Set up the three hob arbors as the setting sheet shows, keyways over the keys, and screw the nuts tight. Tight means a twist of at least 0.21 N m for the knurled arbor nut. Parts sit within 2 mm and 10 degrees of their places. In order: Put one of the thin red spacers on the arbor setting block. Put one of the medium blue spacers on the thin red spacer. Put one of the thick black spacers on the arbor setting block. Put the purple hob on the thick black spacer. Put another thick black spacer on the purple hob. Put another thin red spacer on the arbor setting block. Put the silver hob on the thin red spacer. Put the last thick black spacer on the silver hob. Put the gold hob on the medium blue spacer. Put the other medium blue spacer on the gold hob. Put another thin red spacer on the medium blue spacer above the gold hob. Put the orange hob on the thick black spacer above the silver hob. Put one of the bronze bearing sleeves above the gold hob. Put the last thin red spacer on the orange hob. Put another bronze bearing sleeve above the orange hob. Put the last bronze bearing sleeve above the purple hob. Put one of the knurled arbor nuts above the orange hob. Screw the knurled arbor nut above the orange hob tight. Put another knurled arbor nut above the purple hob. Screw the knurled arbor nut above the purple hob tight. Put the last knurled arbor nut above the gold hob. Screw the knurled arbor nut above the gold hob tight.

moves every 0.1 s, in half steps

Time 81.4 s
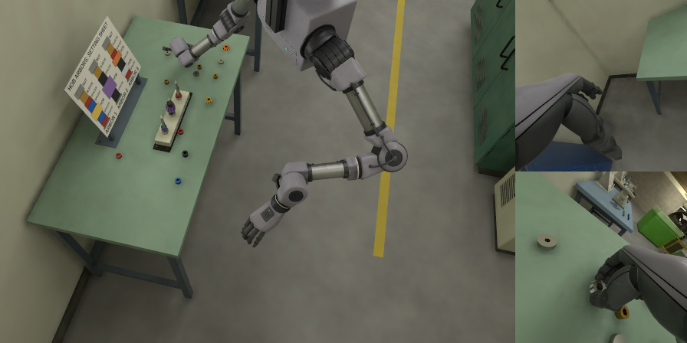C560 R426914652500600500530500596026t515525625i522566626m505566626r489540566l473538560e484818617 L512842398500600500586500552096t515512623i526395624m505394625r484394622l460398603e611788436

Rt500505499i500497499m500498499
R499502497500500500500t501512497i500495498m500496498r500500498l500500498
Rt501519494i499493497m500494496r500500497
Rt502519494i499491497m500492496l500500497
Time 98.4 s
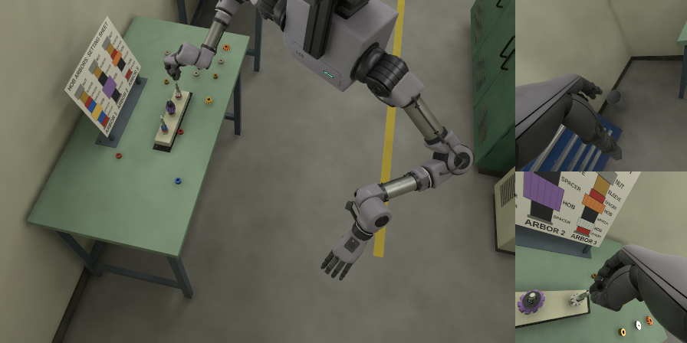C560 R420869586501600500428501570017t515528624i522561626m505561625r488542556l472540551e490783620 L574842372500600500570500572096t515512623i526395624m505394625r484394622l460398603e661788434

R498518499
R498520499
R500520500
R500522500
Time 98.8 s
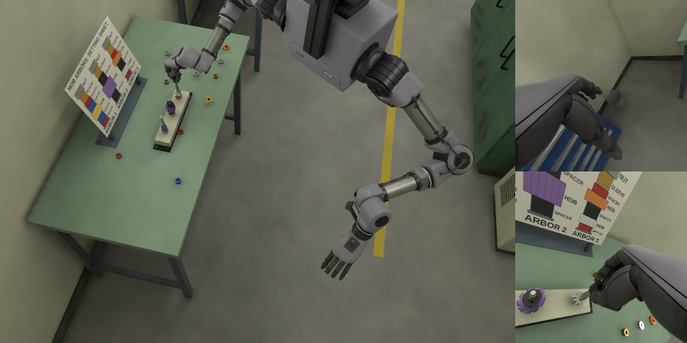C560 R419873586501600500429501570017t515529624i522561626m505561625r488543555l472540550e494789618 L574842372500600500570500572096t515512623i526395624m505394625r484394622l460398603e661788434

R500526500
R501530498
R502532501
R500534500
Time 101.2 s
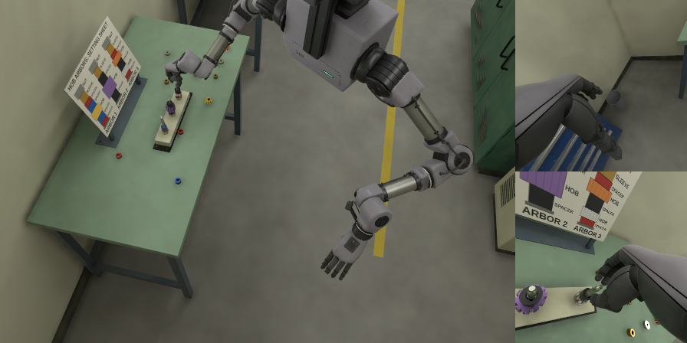C560 R419877586500600500430500572026t515525625i522565626m505566626r488543557l472540551e497795614 L574842372500600500570500572096t515512623i526395624m505394625r484394622l460398603e661788434

R513442500500524500500t500491500i501510500m500510500r500497507l501498506
R528482503501532498500t500491500i501509500m500510500r500499506l500498505
R557536506501536498500t500495500r500500504l500499504
R581574509501538498500r500500503
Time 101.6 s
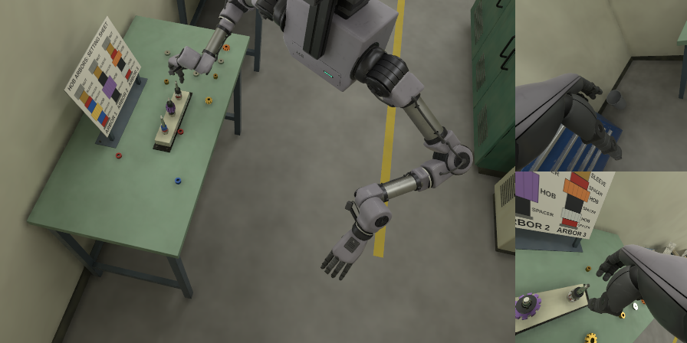C560 R425872587500600500446500584046t515516625i523577626m505577626r489540564l473537558e496792616 L574842372500600500570500572096t515512623i526395624m505394625r484394622l460398603e661788434

R598598510500538500500
R598602510500536500500l500500501
R595602512500536500500
R583588510500532500500
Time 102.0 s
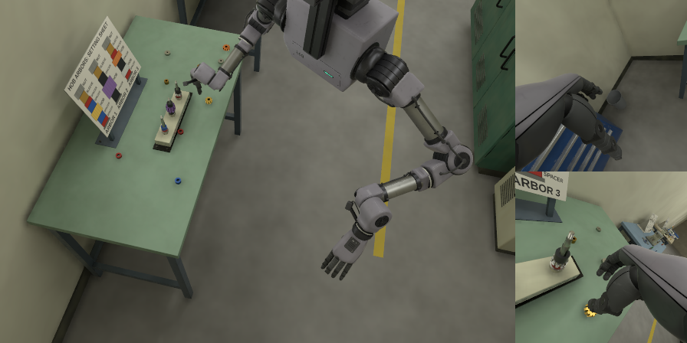C560 R445893589500600500471500596047t515515625i523578626m505578626r489540566l473537559e515808605 L575842372500600500570500572096t515512623i526395624m505394625r484394622l460398603e661788434

R561562507500522500500
R532532504500512500500
R511512504
hold
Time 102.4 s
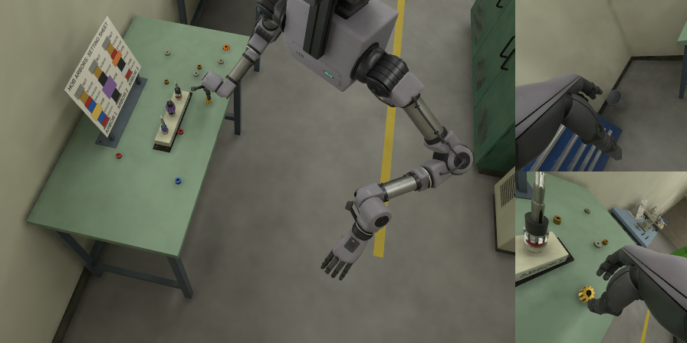C560 R454902590500600500482500598047t515515625i523578626m505578626r489540566l473537559e521812600 L574842372500600500570500572096t515512623i526395624m505394625r484394622l460398603e661788434

hold
hold
hold
R498508499
R499520497t500502500i500496500m500498500
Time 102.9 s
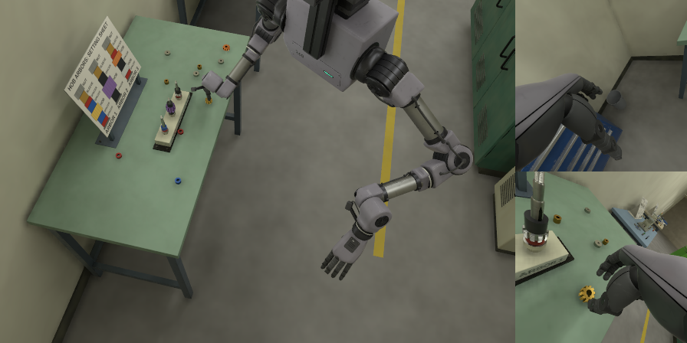C560 R454903590500600500482500598047t515516625i523578626m505578626r489540566l473537559e521813599 L574842372500600500570500572096t515512623i526395624m505394625r484394622l460398603e661788434

R499540497t500506500i499493500m500494500
R499552497
R501544498t500505500i499492500m500494500
R501528498t500505500i499492500m500494500
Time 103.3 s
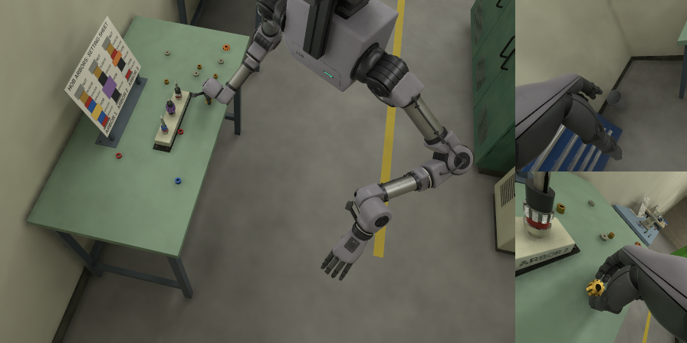C560 R454912589500600500482500598034t515521625i522569626m505571626r489540566l473537559e520817593 L574842372500600500570500572096t515512623i526395624m505394625r484394622l460398603e661788434

R500512500t500505500i499492499m500494500
R500506500t500505500i500497499m500494500
R500502500t500500499m500494500
Rt500502499i500497499m500499499
Rt501509498i499494499m500497498r500500499l500500499
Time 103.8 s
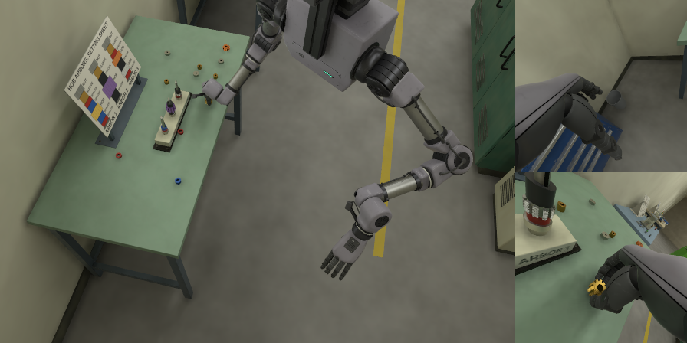C560 R454913590500600500482500598028t515522624i522565625m505565626r489540566l473537559e520817591 L574842372500600500570500572096t515512623i526395624m505394625r484394622l460398603e661788434

Rt501517496i499492498m500495497r500500497l500500497
Rt501516497m500495498
Rr500500497
R499498502i499492498m500494498r500500497l500500498
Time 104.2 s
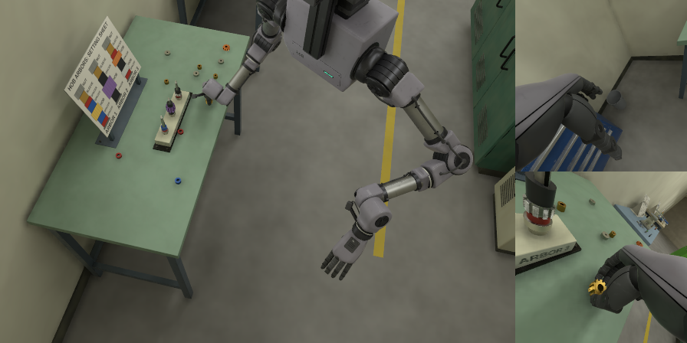C560 R454913589500600500482500598025t514524624i522564625m505566625r489540563l473537557e520817591 L574842372500600500570500572096t515512623i526395624m505394625r484394622l460398603e661788434

R499490502l500500498
R500476500t502515497r500500497l500500498
R496444499500496500500r500501497l500500498
R490416497500490500500t502516496i499491497l500501498
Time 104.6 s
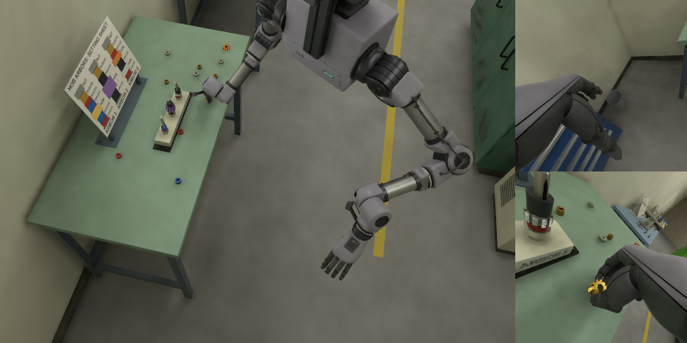C560 R454907589500600500481500598025t514525625i522564626m505566625r489540559l473537554e520815595 L575842372500600500570500572096t515512623i526395624m505394625r484394622l460398603e661788434

R477398495500478500500t502517495i499490497m500493497r500501498l500501498
R466390489500464500500t502518495m500492497r500501498l500501498
R458388487500456500500
R454386485500452500500r500501499l500501499
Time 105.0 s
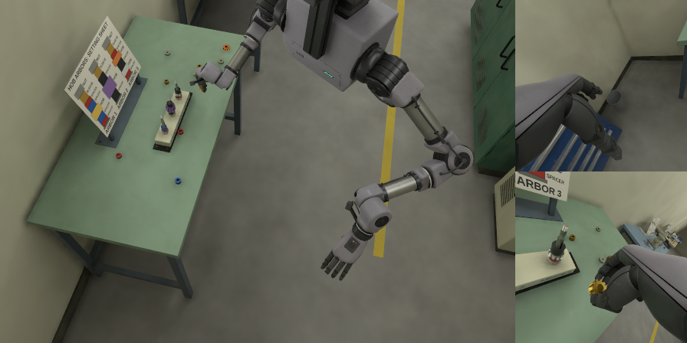C560 R447885587500600500459500591025t514525624i522564626m505566625r488542557l473538552e517803611 L574842372500600500570500572096t515512623i526395624m505394625r484394622l460398603e661788434

R455394483500454500500r500501499
R459404485500458500500
R472432489501470498500r500501499l500501499
R483462493499482497500
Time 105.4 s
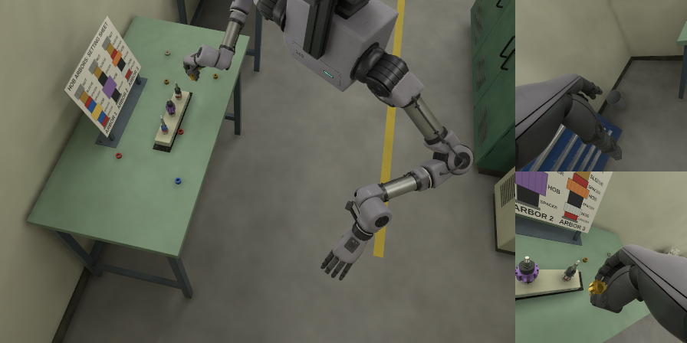C560 R439866585500600500434499576025t514525624i522564626m505566625r488543556l472539551e499780625 L574842372500600500570500572096t515512623i526395624m505394625r484394622l460398603e661788434

R496486494498492499500
hold
hold
hold
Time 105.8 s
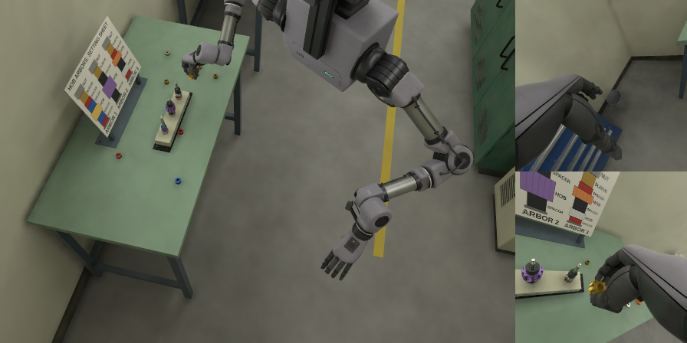C560 R439864584500600500432500573025t514525624i522564626m505566625r488543555l472540551e494774626 L574842372500600500570500572096t515512623i526395624m505394625r484394622l460398603e661788434

B501499501
B505497510
B512495526
B521492545
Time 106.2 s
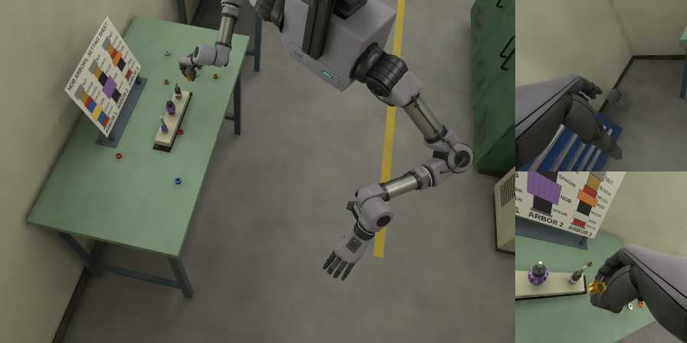C560 R435864579500600500430500571025t514525624i522564626m505566625r488543555l472540551e488775623 L577842372500600500567500574096t515512623i526395624m505394625r484394622l460398603e661788436

B528490558
B532488565
B530489562
B526490554
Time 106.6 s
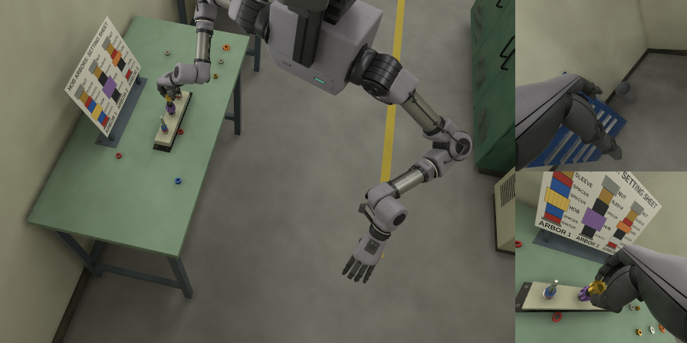C560 R415864549500600500418500558025t514525624i522564626m505566625r488543555l472540551e460775602 L591842369500600500553500585096t515512623i526395624m505394625r484394622l460398603e663788448

B518493538
B509497519
hold
hold
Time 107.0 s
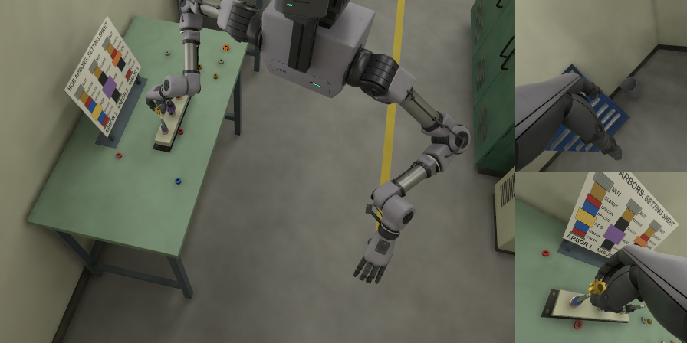C560 R408864535500600500414500552025t514525624i522564626m505566625r488543555l472540551e450775591 L597842369500600500547500588096t515512623i526395624m505394625r484394622l460398603e663788452

R500500500500500500500
hold
hold
hold
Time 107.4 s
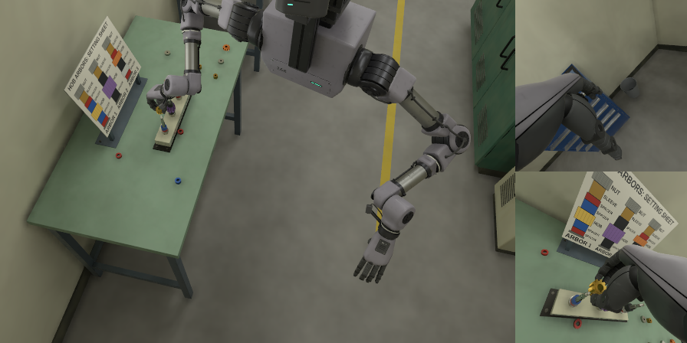C560 R409864536500600500414500552025t514525624i522564626m505566625r488543555l472540551e450775592 L597842369500600500547500588096t515512623i526395624m505394625r484394622l460398603e663788452

R499510504
R498520506
R501516504500502500500
R499506502t503518495
